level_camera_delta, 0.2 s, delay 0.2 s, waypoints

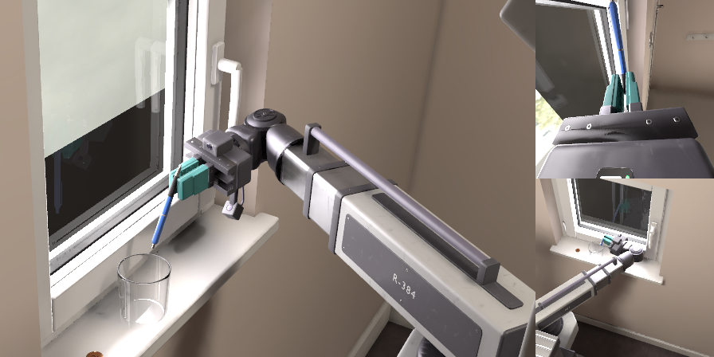R -78 654 1163, -68 15 -72, 73 10 -67, 8. Camera 863, 4 48 88, 100 -8 0

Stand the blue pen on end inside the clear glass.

R479498480491488492498
